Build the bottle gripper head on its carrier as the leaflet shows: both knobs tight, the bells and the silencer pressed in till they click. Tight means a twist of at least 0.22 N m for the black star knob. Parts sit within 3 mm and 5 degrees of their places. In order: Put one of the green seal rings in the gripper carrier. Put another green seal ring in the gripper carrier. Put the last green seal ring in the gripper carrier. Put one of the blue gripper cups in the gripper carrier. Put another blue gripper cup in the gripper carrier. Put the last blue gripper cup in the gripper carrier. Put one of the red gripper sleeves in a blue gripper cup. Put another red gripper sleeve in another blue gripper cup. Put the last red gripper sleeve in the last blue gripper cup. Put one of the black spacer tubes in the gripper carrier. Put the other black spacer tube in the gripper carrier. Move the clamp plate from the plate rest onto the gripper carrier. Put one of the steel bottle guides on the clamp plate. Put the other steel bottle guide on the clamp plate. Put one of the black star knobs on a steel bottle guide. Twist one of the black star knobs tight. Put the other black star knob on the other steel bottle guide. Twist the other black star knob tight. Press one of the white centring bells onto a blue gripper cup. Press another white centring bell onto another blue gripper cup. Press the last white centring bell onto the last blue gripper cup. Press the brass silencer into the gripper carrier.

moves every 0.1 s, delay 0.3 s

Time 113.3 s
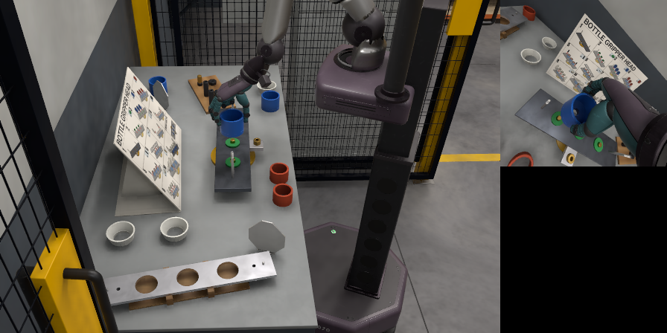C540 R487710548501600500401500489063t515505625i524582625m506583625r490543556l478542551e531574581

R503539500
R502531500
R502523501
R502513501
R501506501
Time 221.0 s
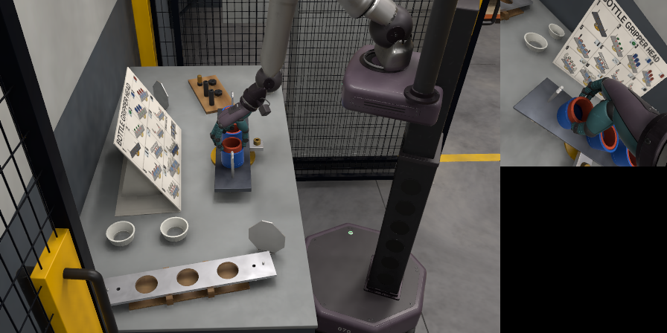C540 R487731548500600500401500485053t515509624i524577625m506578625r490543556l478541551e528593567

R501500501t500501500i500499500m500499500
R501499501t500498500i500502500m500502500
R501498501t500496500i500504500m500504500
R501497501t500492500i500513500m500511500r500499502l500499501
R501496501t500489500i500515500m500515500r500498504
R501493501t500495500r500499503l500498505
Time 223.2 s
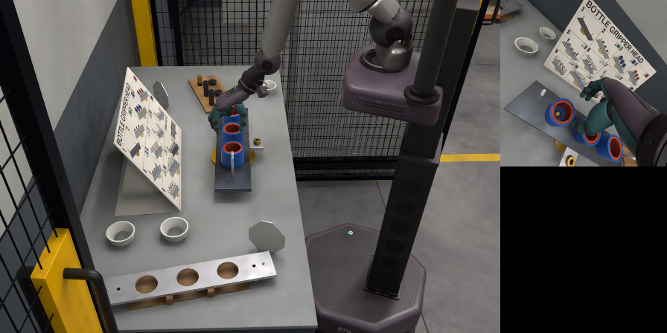C540 R485718555501600500401500489051t515514625i523579626m506581626r490540566l478539560e536584571

R489490554500506500500i500499500
R491496555500506500500
R491498556500506500500
R493499557500506500500
R494499557500506500500
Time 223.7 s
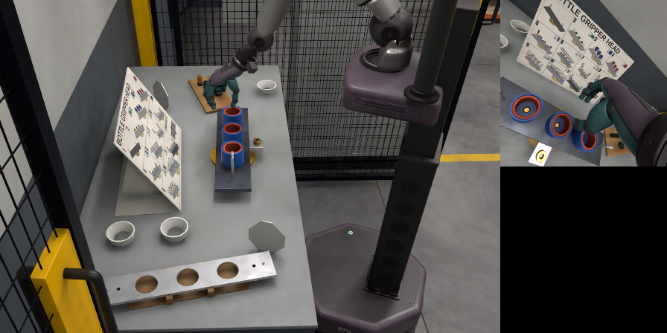C540 R480710575500600500400500498044t515517625i523576626m506576625r490540566l478539560e544579583

R495499556500506500500
R494499556500506500500
R492500557500506500500
R491501557500506501500
R492501557500506501500
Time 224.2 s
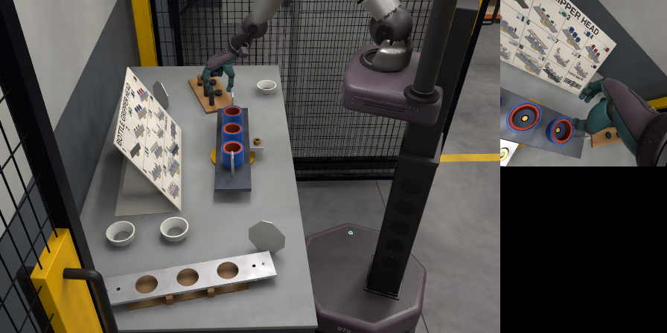C540 R476710599501600499400501507043t515517625i523576626m506576625r490540566l478539560e547582599

R492502557500506501500
R492503558500506500500
R491508555500505500500
R491514552500505500500
R491523546500504500500
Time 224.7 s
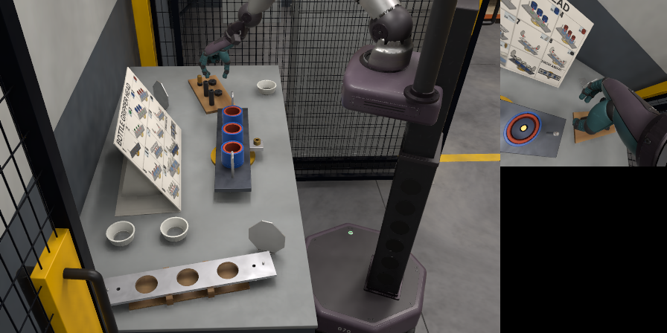C540 R472711623500600499401500515043t515517625i523576626m506576625r490540566l478539560e551587615

R491530542501503500500
R492537537501503501500
R493541533
R494542523500502501500
R495540514
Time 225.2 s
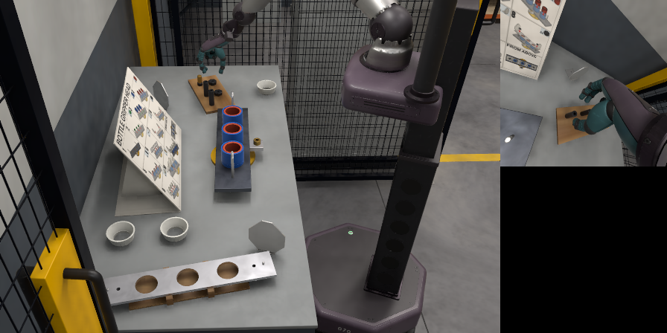C540 R467720644501600499402501521043t515517625i523576626m506576625r490540566l478539560e552599627

R497534505
R499526501
R500515499
hold
hold
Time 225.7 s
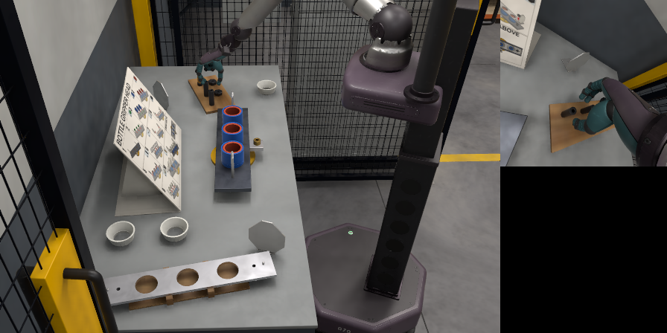C540 R465737652500600499403500523043t515517625i523576626m506576625r490540566l478539560e548616635

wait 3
R501499499
hold
hold
R501502498
R501504498
R501509498
R501511498
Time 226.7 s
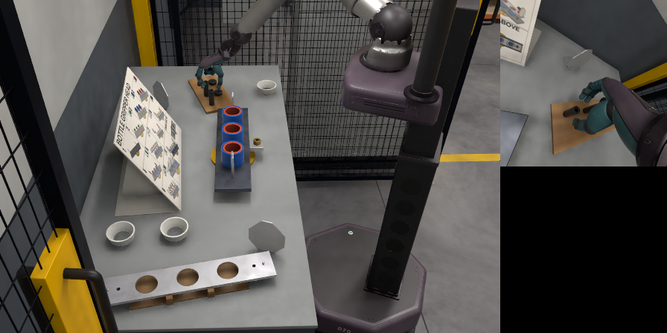C540 R465739652500600499403500524043t515517625i523576626m506576625r490540566l478539560e547619636

R502514498
R502514499
R502512500
R502509500
R501505501
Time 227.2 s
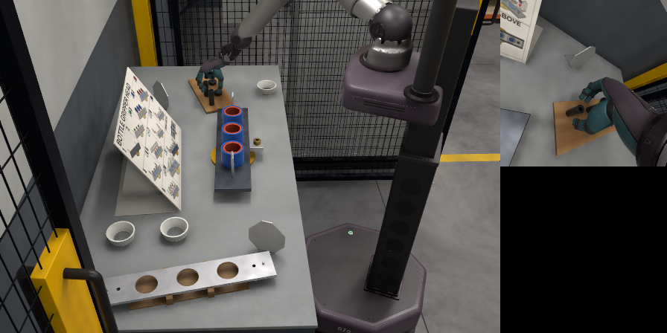C540 R465744651500600499403500524043t515517625i523576626m506576625r490540566l478539560e546622636

R501502500
hold
hold
Rt500505499i500494499m500495500
hold
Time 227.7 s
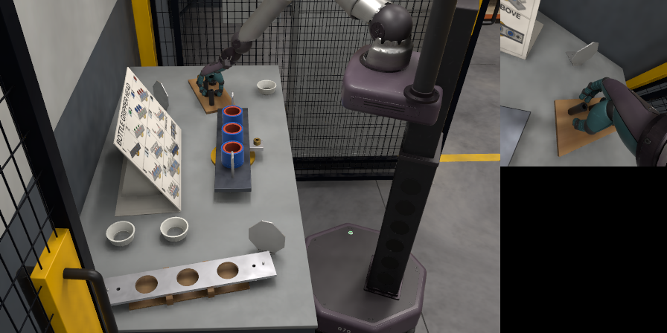C540 R465747652500600499403500524043t515517625i523576626m506576625r490540566l478539560e546626637

Rt500505500i500494500m500495500
Rt500503500i500496500m500495500
Rt500503500i500496500m500495500
Rt500504500i500495500m500495500
Ri500496500m500495500
Rt500503500i500496500m500495500
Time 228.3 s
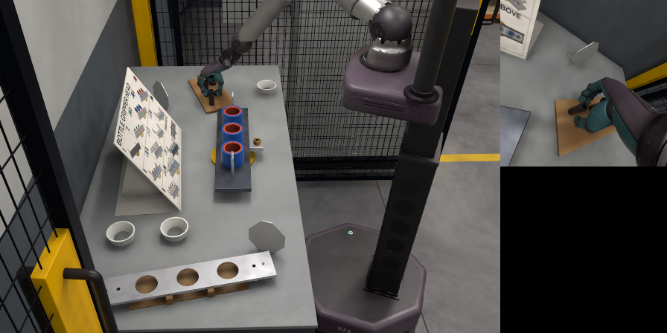C540 R465747652500600499403500524030t515523624i523568625m506569625r490540566l478539560e546626637

Rt500504500i500495500m500495500
Rt500504500m500495500
Rt500504500i500495500m500495500
Rt500504500i500499500m500495500
Rt500501500m500499500
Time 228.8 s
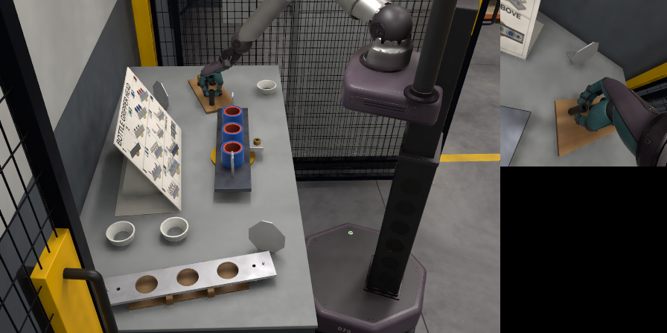C540 R465747652500600499403500524018t515529624i524561625m506561625r490540566l478539560e546626637

Rt500506499i499497499m500498499r500500499l501500499
Rt500509497i499495498m500497497r500500497l501500497
Rt500507498i500496499m500497498
Rt500508498i500495499m500496499r500500497l500500497
Rr500500497l500500498
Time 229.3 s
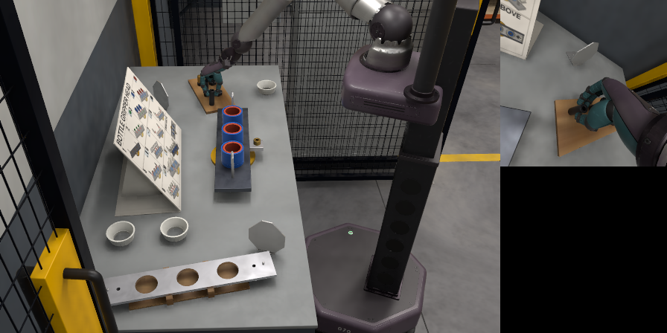C540 R465747652500600499403500523014t515530625i523560626m506558626r490540565l479539559e546625637

Rt501508498l500500498
Rr500500497l500501498
Ri499495498m499496498l500501498
Rr500501497l500501498
Rt501509498m500495498l500501498
hold
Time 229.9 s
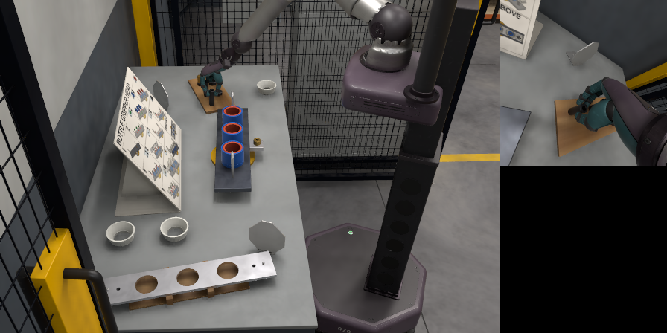C540 R465747652500600499403500524013t515531624i524559626m507558626r490540560l479540554e546626637

Rm500496498r499501499l500501499
R501496499t501514496i498493498m499494497
R501489499t501516495i498492497m499493497r500501499
R501479499t502517495i498491497r500501499
R501468499i498490497m500492497
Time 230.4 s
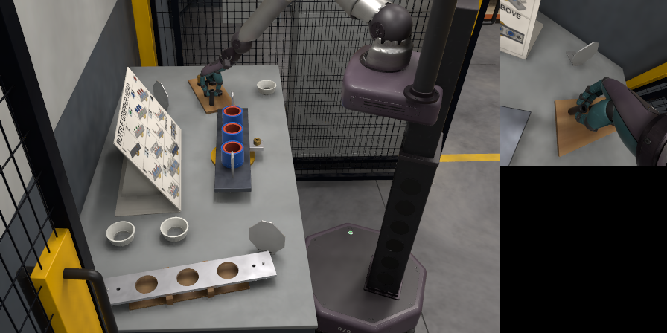C540 R465747652500600499403500524012t516531624i524559625m506557625r490542557l478542552e546626637

R502461498500500499500l500500499
R503458495500499499500t501517494m500492496r500501499
R506457492500498498500
R507457490500497498500
R509459488500497497500
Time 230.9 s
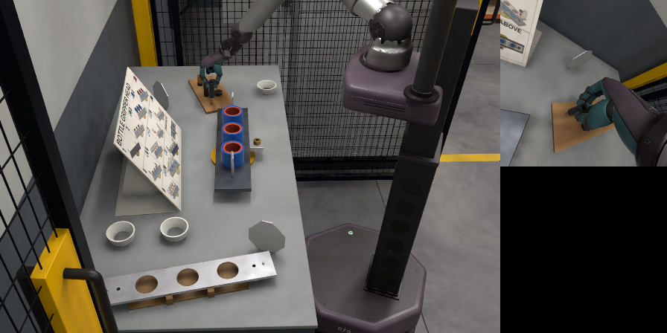C540 R465736651500600499403500524011t516532624i524559626m506557625r490543556l478542551e547618635

R510462485499497497500
R511465482499497497500
R512468479499497498500
R514471476500498498500
R516475472
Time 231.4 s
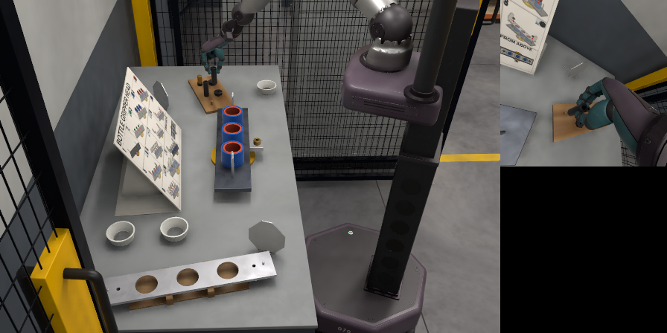C540 R468719646504600499402504520011t516532624i524559626m506557625r490543556l478542551e552603630

R518479468500499499500
R519484465
R520487463
R520489462
R521493463t499516495i498489496
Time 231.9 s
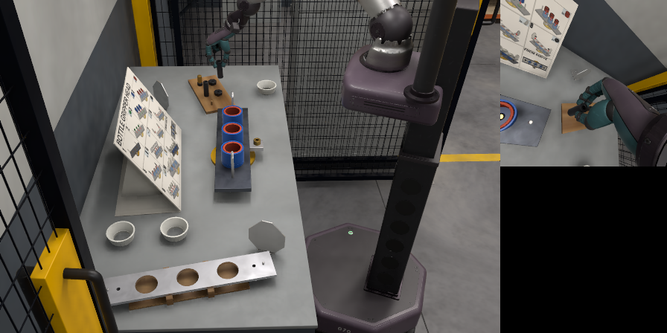C540 R475708635506600499402506517011t516532624i524559626m506557625r490543556l478542551e556590622

R520500464
R517508470
R512514481
R507513491
R503509497
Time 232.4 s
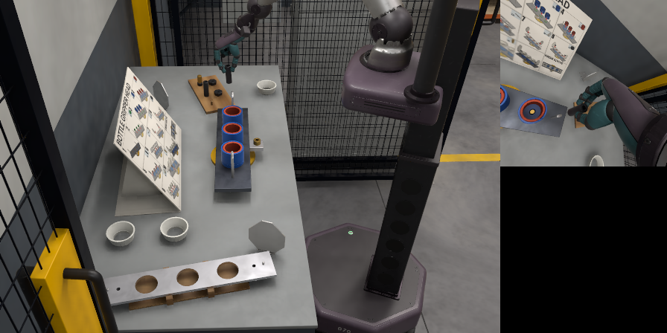C540 R483706620506600499402506517011t516532624i524558626m506557625r490543556l478542551e558580611

hold
hold
hold
hold
R502499501500500501500
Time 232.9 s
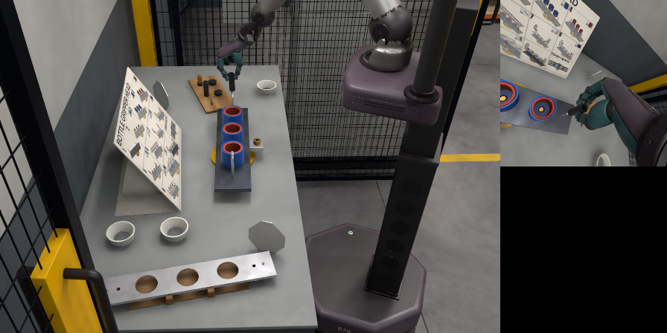C540 R485710616506600499402506517011t515532624i524558626m506557625r490543556l478542551e555581609

R503499502500500503500
R504499503500500504500t501517494
R504499503500500504500
R503500502
R502501501
R502502501
R502502501
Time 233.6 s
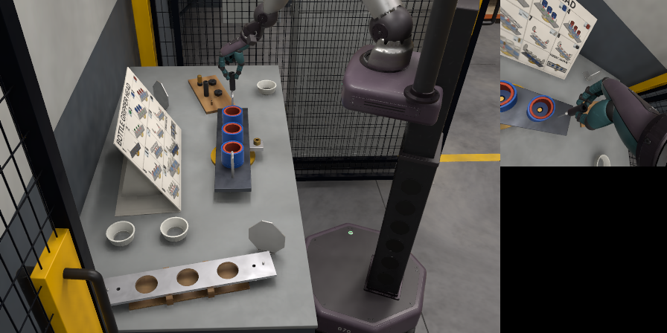C540 R486710617502600499401502517011t515532624i524558626m506557625r490543556l478542551e556581611

R502502501
R501502500
R501502500
R501502500
R501502500
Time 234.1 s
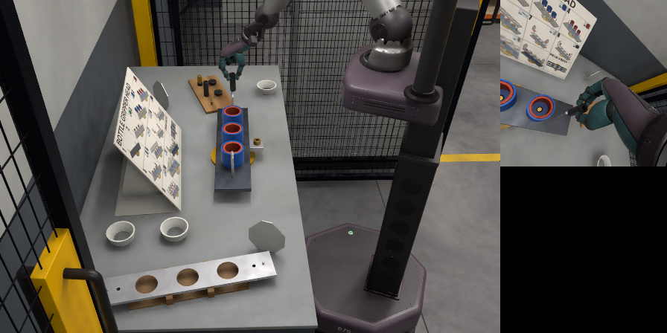C540 R486711617502600499401502517011t515532624i524558626m506557625r490543556l478542551e556582612

R501502500
R500502500
R500503500
R501499500
hold
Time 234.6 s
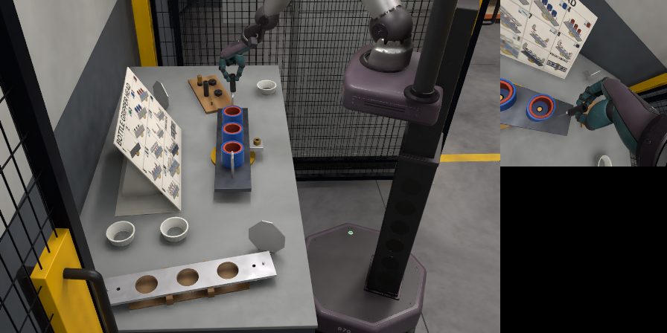C540 R486712618501600499401502517011t515532624i524558626m506557625r490543556l478542551e556583613

hold
hold
hold
Rt502517495
hold
R500499500
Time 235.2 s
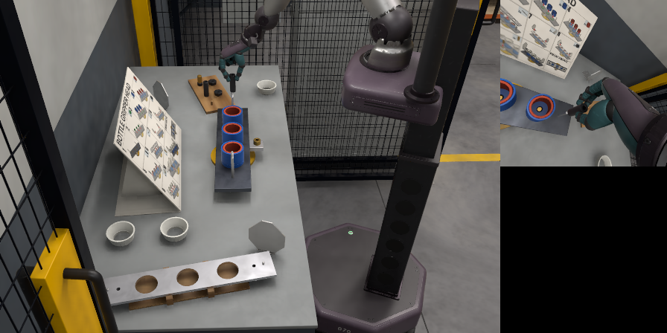C540 R486712618502600499401502517011t515532624i524558626m506557625r490543556l478542551e556583613

R500498500
R499498499
R498498498
hold
hold
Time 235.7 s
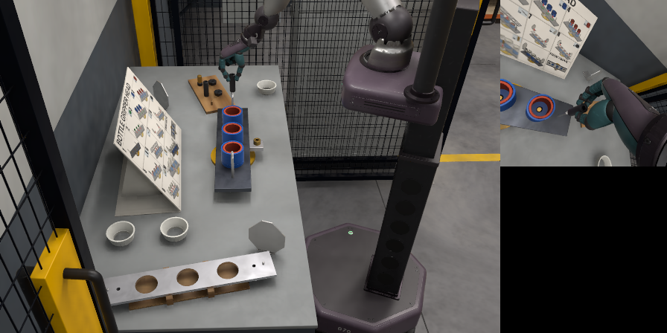C540 R486712618502600499401502517011t516532624i524558626m506556625r490543556l478542551e556583613

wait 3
R501500500
hold
R502501500
R502501500
R502502500
hold
R501501500
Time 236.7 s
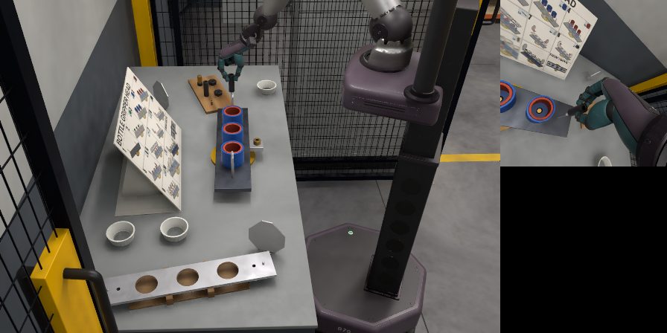C540 R485712617501600499401502517011t516532624i524558626m506556625r490543556l478542551e555583612

R501501500
R501502500
R501502500
R501502500
R501502500
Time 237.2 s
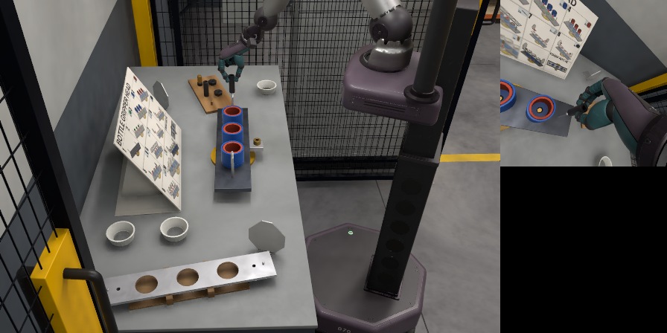C540 R485712617502600499401502517011t516532624i524558626m506556625r490543556l478542551e555583612

R501502500
R501503499
R501504499
R501505500
R501506501
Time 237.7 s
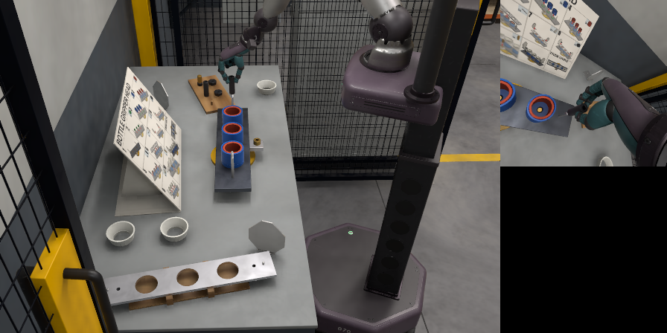C540 R485714617502600499401502517011t516532624i524558626m506556625r490543556l478542551e554584613

R501505501
hold
R501501500
hold
hold
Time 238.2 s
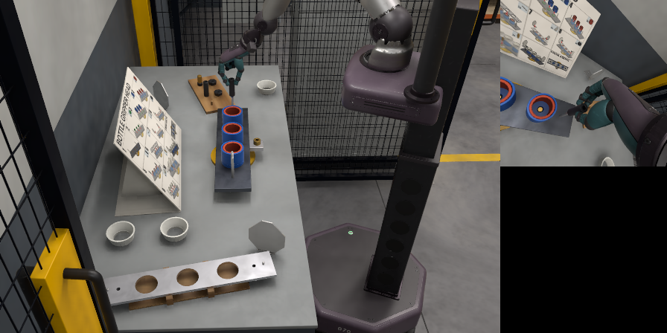C540 R485716617502600499401502517011t516532624i524558626m506556625r490543556l478542551e552585613

hold
hold
R501499501
hold
hold
Rt500517495i497489496m499493497
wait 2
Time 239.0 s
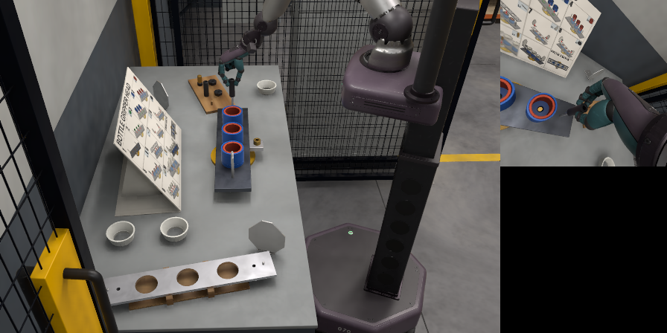C540 R485716617502600499401502517011t516532624i524558626m506556625r490543556l478542551e552586614

R501501500t500512497i498491497m500495498
R501503500501500501500
R501505500
R501506500
R501507499
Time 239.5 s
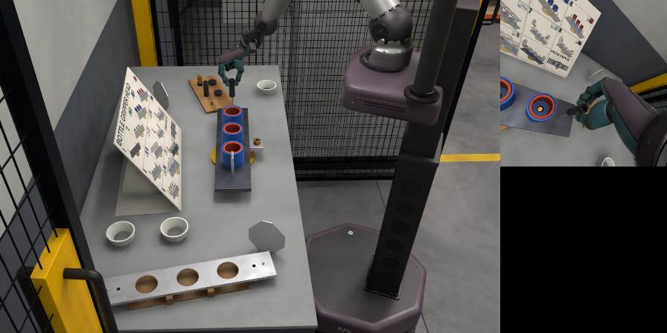C540 R485717618502600499401502517011t515531624i524558626m506557625r490543556l478542551e552586614

R501508499t501515495
R501508500t501516495i498490496m500494497
R501508500
R501507500
R501507500t501518495i498489496m500493497
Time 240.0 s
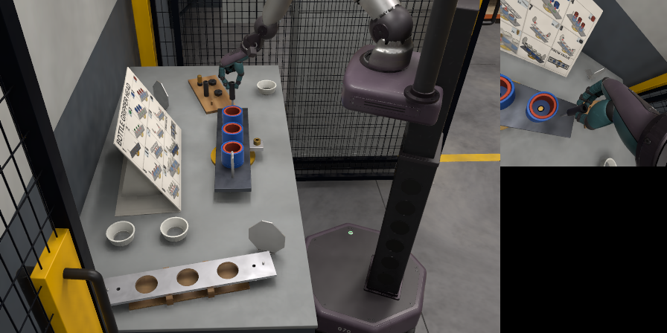C540 R485720617501600500401501517011t515531624i523558626m506556626r490543556l478542551e550588614

R501506501
R501506501500500501500
R501506501
R501507501
R501507501
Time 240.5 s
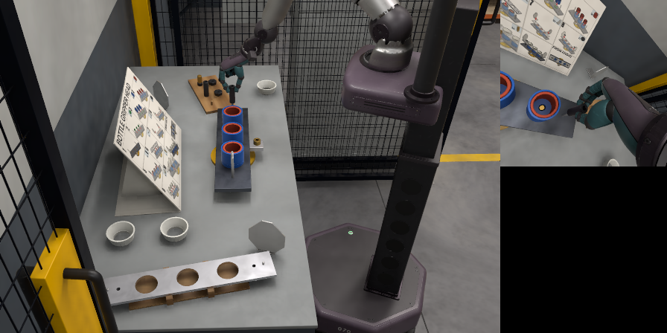C540 R485723617501600500401501517011t515531625i524558626m507556626r490543556l478542551e548590615

R501507501
R501507501
R501506501
R501506501
R501507501
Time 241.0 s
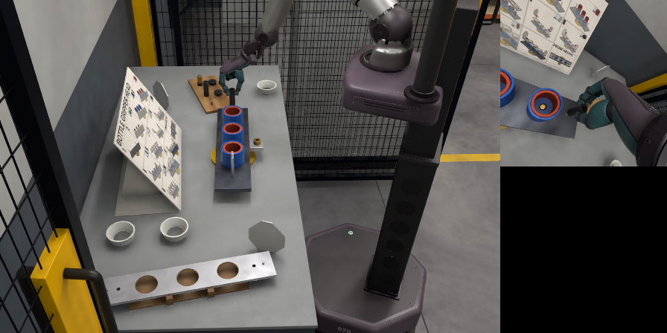C540 R485726617500600500401500517011t516531625i524558626m507556625r490543556l478542551e547592616

R501507501
R501507501
R501506501
R501507501
R501508501
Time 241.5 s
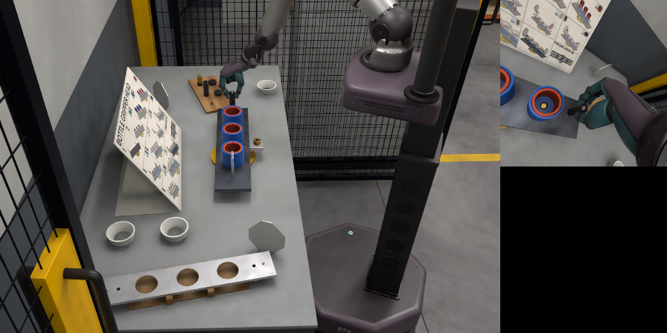C540 R485729617500600500401500517011t516531625i524558626m507556625r490543556l478542551e545595617

R501508501
R501508501
R501507501
R501507501
R501507501
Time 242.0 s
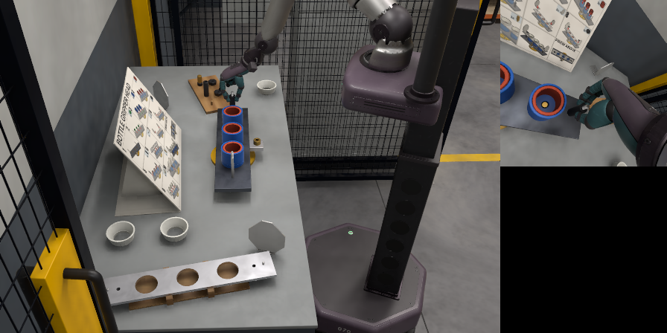C540 R485732617500600500401500517011t516531625i524558626m507556625r490543556l478542551e543597618

R501506501
R501505501
R501505501
R501504500
R501504500
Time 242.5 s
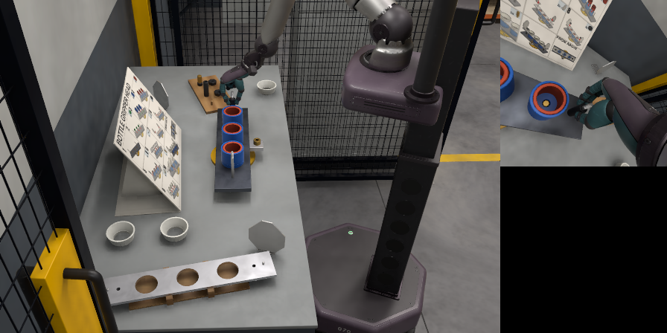C540 R485735617500600500401500517011t516531625i524558626m507556625r490543556l478542551e542600618

R501504501
R502504501
R501499500
R501499500
hold
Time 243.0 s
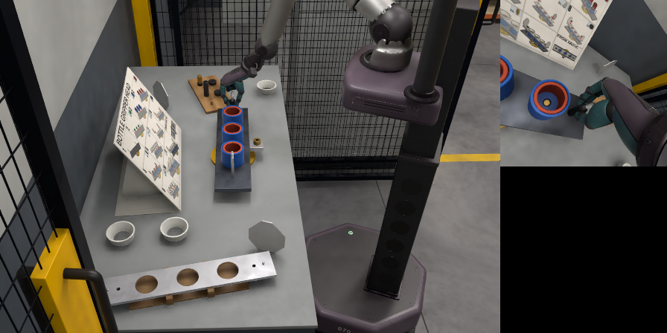C540 R485737617500600500401500517011t516531625i524558626m507556625r490543556l478542551e541601619

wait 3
Rt501517494i498490496m499494497
R502500501t500508498i499495499m500497499
R502499501t500499500i500501500m501500500
Rt500497500i500502500m500503500
Rt500496500i500504500m500504500
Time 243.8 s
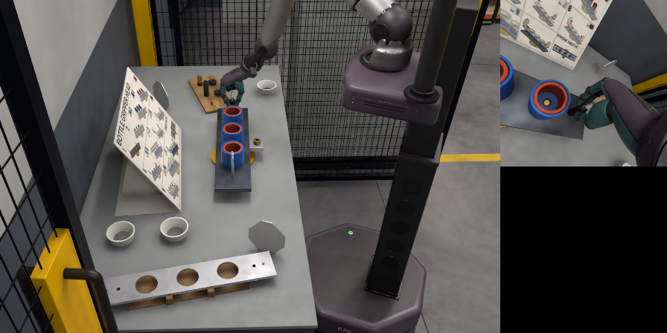C540 R485736617500600500401500517011t516531625i524558626m506556625r490543556l478542551e541601619

Rt499490499i500511499m500515499r500498502l501499502
Rt499487500i499517499m500518500r500499504l500499503
Rt499491500i500513500r500498507l501498506
Ri500506500
Rr500500504l500500503
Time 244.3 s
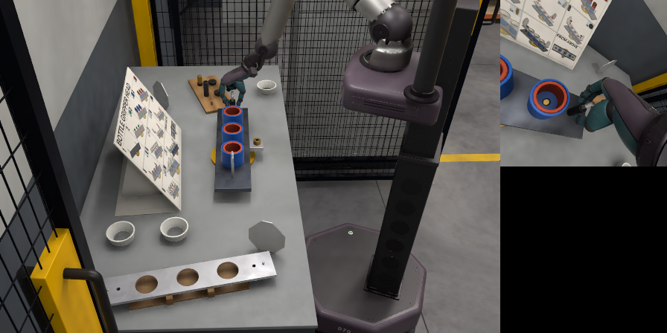C540 R486736617500600500401500517028t516524624i524567625m507566625r490542557l478541552e541601619

Rr500500502l500500502
Rr500500502
Rl500500502
Rt500501500r500500502l500500501
Rr500499501l501499501
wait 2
R501491500
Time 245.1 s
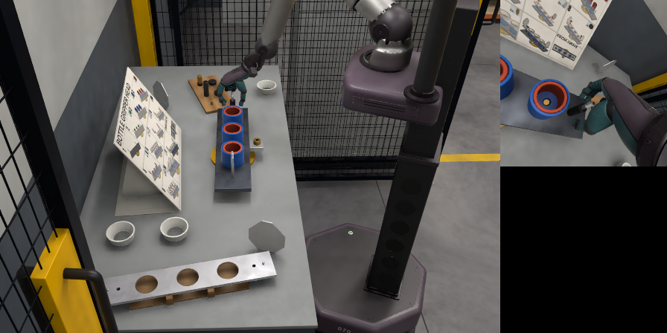C540 R486736617500600500401500517044t515517625i524576625m507577626r490541566l478540559e541601619

R501483501
R502472501
R503465501
R501459503
R499458507
R494464516500502500500
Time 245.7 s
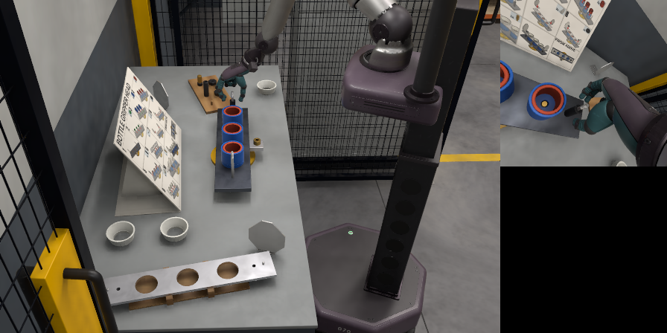C540 R486730618500600500401500517044t515518625i524576625m507577626r490540566l479539559e543597618

R489475526499503500500
R483486534499504500500
R480495540500505500500
R477498543500505500500
R477499545500505500500
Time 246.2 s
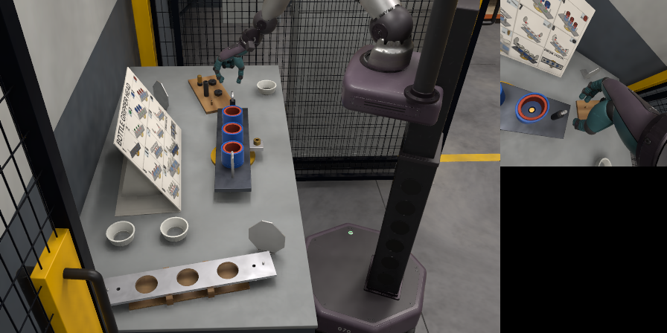C540 R483716623500600499402500519044t515518625i524576625m507577626r490540566l479539559e553587616

R477502545500505500500
R477506545500504500500
R477512543501504501500
R478517541501503501500
R478520538500503501500
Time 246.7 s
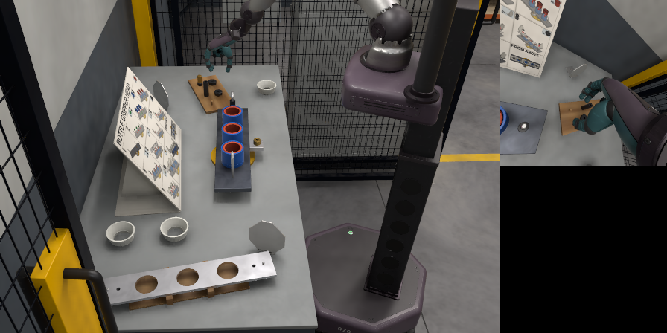C540 R473716642501600499403501526044t515518625i524576625m507577626r490540566l479539559e554593624

R478522538
R479522538500502500500
R482523536501502500500
R487527527
R493531517
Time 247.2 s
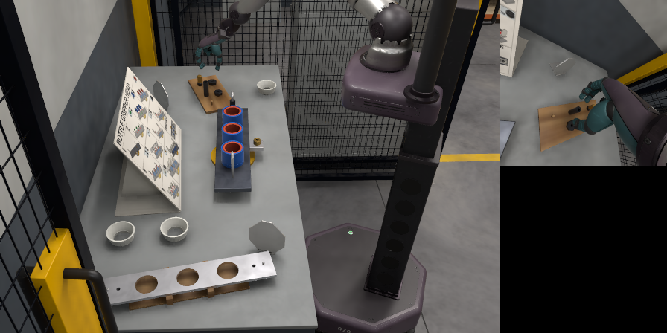C540 R463724659500600499405501530044t515518625i524576625m507577626r490540566l479539559e551608633

R497531508500501501500
R500526503
R501517500
R501508499
hold
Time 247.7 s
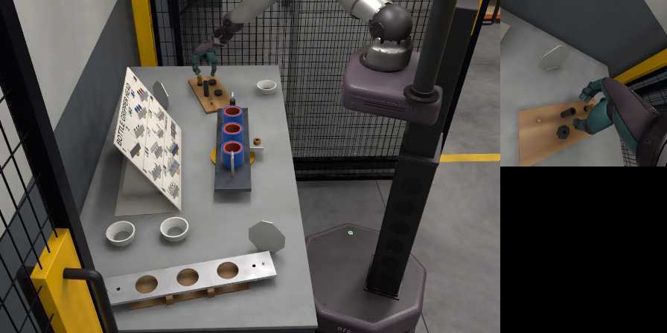C540 R458736669500600499405501532044t515518625i524576625m507577626r490540566l479539559e547625638

hold
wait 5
R501502499
R500505498
R500509498
R500512497
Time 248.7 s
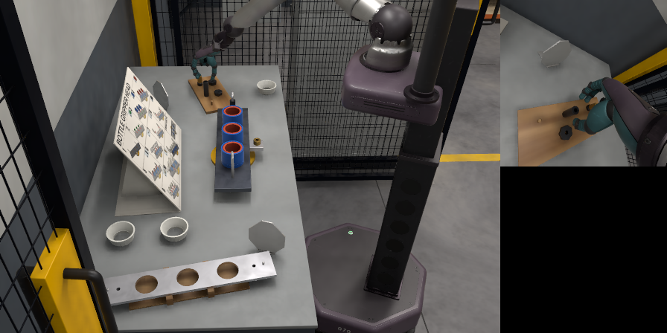C540 R458739669500600499405500532044t515518625i524576625m507577626r490540566l479539559e547628638

R501514498
R502515498
R502513499
R501509499
R501505499
